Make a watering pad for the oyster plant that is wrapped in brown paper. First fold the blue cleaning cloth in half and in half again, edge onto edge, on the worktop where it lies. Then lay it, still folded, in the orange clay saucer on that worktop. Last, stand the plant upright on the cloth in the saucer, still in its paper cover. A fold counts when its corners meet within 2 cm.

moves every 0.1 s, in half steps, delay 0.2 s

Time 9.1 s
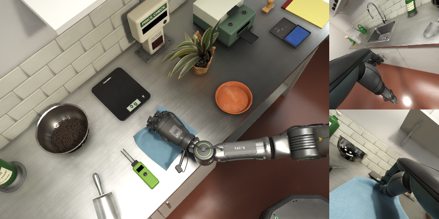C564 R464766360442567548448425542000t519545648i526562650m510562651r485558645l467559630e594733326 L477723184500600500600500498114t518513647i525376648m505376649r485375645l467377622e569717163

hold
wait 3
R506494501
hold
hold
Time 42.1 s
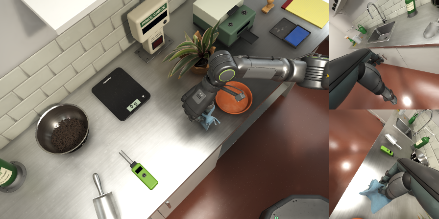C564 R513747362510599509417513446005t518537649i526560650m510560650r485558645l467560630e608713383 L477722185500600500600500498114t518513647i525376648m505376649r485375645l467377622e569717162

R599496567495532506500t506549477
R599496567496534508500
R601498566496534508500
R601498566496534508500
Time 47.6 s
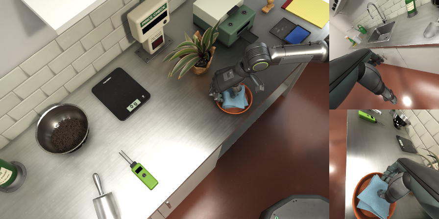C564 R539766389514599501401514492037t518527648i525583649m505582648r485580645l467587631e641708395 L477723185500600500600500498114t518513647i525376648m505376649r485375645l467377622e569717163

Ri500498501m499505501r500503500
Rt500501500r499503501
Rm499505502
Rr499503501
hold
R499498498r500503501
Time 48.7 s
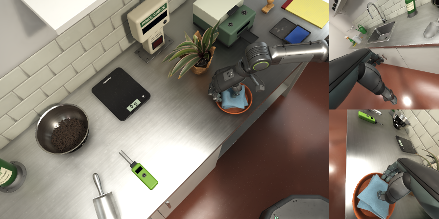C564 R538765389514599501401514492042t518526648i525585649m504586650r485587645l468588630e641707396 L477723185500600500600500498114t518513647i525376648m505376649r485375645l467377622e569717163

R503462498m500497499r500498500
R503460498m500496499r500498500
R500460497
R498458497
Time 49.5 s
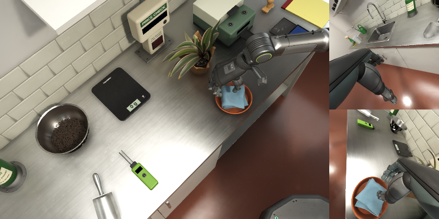C564 R537752388514599501401514492041t518526648i525585649m504585649r485586645l468588630e640700402 L477723185500600500600500498114t518513647i525376648m505376649r485375645l467377622e569717162

R492460493
hold
hold
hold
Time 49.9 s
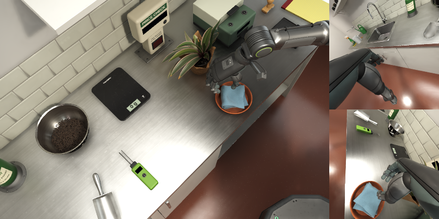C564 R535743387514599501401514492041t518526648i525585649m504585649r485586645l468588630e637695405 L477723185500600500600500498114t518513647i525376648m505376649r485375645l467377622e569717162

R504490492485504504500t500498500i500502500m500502500r500502500l500502499
R505484486472510506500t500495500i500505500m500505500r500505500l500506499
R507476482460514508500t500491500i500509500m500508500r500508500l500509500
R507472482459516509500t500490500i500510500m500510500r500510500l500510500
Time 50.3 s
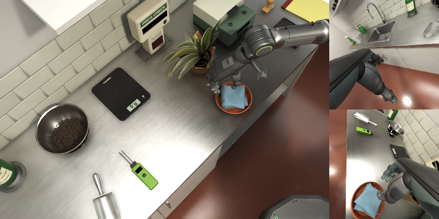C564 R535743386513599497401513492043t518526648i525586649m504586649r485587645l468589630e637694405 L477723185500600500600500498114t518513647i525376648m505376649r485375645l467377622e569717162

R503468485459518509500t500489500i500511500m500511500r500511500
R501466484459518509500t500489500i500511500m500511500r500511500l500508500
R499464486459520509500t500489500i500511500m500511500r500511500l500507500
R499464488460520510500t500489500i500510500m500511500r500511500l500508499
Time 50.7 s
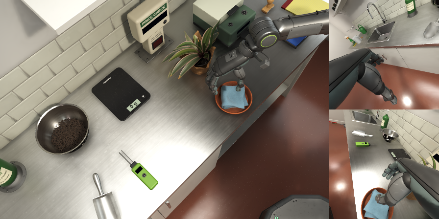C564 R535738382507596472400507500068t518513648i525599649m504599650r485599645l467600630e642687409 L477722185500600500600500498114t518513647i525376648m505376649r485375645l467377622e569717162

R497464490460522510500t500489500i500510500m500511500r500511500l500509497
R498466491463522511500t500489500i500510500m500511500r500510500l500511495
R497468492463522511500t500489500i500511500m500510500r500510500l500510496
R498472494463524514500t500490499i500506500m500510499r500510500l500509496
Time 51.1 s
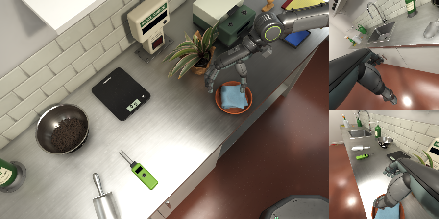C564 R534732380498588452400503509093t518501648i525611650m504611650r485612645l467610629e647681412 L477723185500600500600500498114t518513647i525376648m505376649r485375645l467377622e569717162

R498476494464524515500i500505499l499507496
R501482494465526517500i500503499
R502488493468526517500
R506494495469528519500
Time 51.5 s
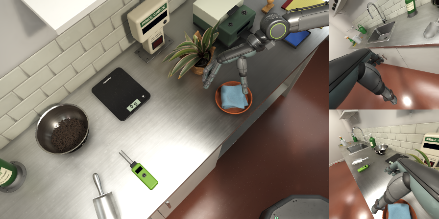C564 R532726378482572433403498525114t518488647i525622649m504624649r485625645l467620624e652679413 L477723185500600500600500498114t518513647i525376648m505376649r485375645l467377622e569717162

R509498496470528520500
R513504497474530522500
R517510499477532523500
R521514501480534523500
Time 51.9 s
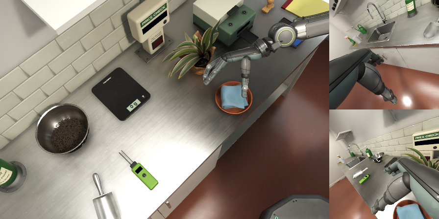C564 R532725377463556426409494541114t518487647i525622649m504625649r485625645l468619624e659682411 L477723185500600500600500498114t518513647i525376648m505376649r485375645l467377622e569717162

R524516505483536523500
R525518506486536521500
R526518511489538521500
R527518515490540520500
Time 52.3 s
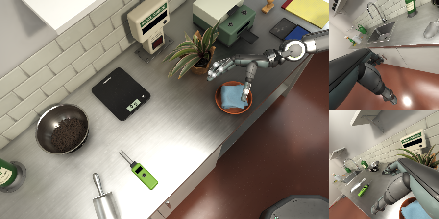C564 R534727379441540430421488560114t518487647i525622649m504625649r485625645l468619624e669690404 L477723185500600500600500498114t518513647i525376648m505376649r485375645l467377622e569717162

R526518521492542516500
R525520523493542513500
R525522529494542512500
R526524533496544511500
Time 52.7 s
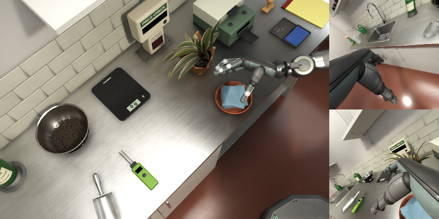C564 R538730382421529445440484578114t518487647i525622649m504625649r485625645l468619624e677701395 L477723185500600500600500498114t518513647i525376648m505376649r485375645l467377622e569717162

R525524539494544509500
R524526542495544506500
R524528545494544505500
R524532547492544503500
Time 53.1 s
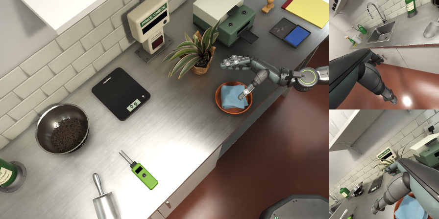C564 R541734390408522467463483591114t518487647i525622649m504625649r485625645l468619624e682710385 L477723185500600500600500498114t518513647i525376648m505376649r485375645l467377622e569717163

R524534547491544502500
R523538550492544499500
R523540550490544497500
R522542549489544496500
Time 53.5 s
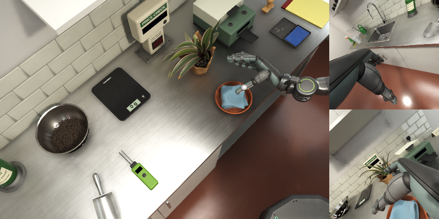C564 R545740400402520492489487599114t518487647i525622649m504625649r485625645l468619624e682717377 L477723185500600500600500498114t518513647i525376648m505376649r485375645l467377622e569717163

R522546546488544494500
R526550543487544493500
R528552539487544493500
R527552535487540493500
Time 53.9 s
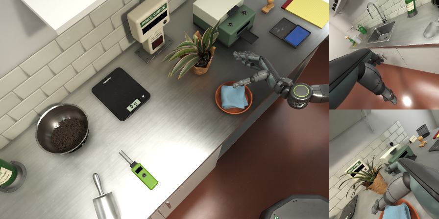C564 R549748410404523516515494599114t518487647i525622649m504625649r485625645l468619624e679723371 L477723185500600500600500498114t518513647i525376648m505376649r485375645l467377622e569717163

R519536521491528494500
R509516508495514496500
hold
R502496499
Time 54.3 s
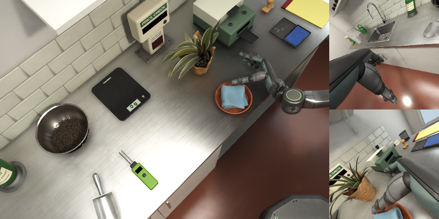C564 R553757416410529534535500594114t518487647i525622649m504625649r485625645l468619624e674728366 L477723185500600500600500498114t518513647i525376648m505376649r485375645l467377622e569717163

hold
hold
hold
R473504511
R444510523
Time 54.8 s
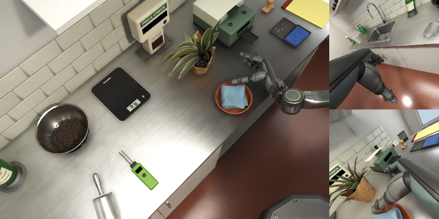C564 R553757416411529535536500593114t518487647i525622649m504625649r485625645l468619624e673728366 L477723185500600500600500498114t518513647i525376648m505376649r485375645l467377622e569717163

R422514532
R420514534
R424510533
R431504528
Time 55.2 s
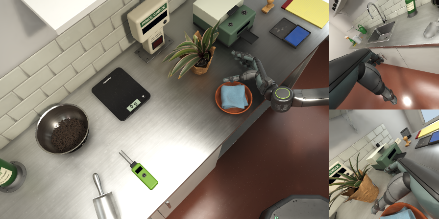C564 R543759421411529535536500593114t518487647i525622649m504625649r485625645l468619624e665729367 L477723185500600500600500498114t518513647i525376648m505376649r485375645l467377622e569717163

R434500525
R435496524
R441496522
R447496520
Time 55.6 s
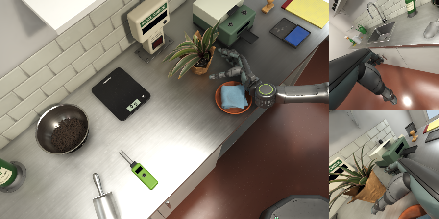C564 R530761426411529534536500593114t518487647i525622649m504625649r485625645l468619624e651730369 L477723185500600500600500498114t518513647i525376648m505376649r485375645l467377622e569717163

R455498517
R460496513
R464496512
R466496511
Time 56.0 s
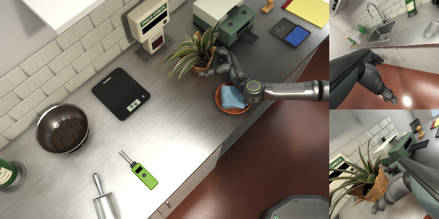C564 R521761430411529535536500593114t518487647i525622649m504625649r485625645l468619624e641729371 L477723185500600500600500498114t518513647i525376648m505376649r485375645l467377622e569717163

R478496507
hold
hold
R502496499
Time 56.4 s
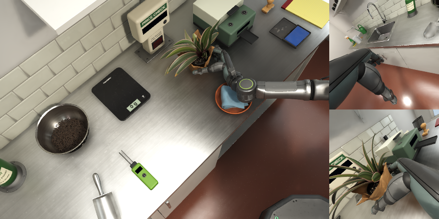C564 R515760432411529535536500593114t518487647i525622649m504625649r485625645l468619624e634729371 L477723185500600500600500498114t518513647i525376648m505376649r485375645l467377622e569717163

hold
Ri500499500m500497500r500498500l499497502
Ri500496500m500494500r500495500l499494503
Ri500501499
Rm500494500r500496499
Rm500494501r500496500l501497501
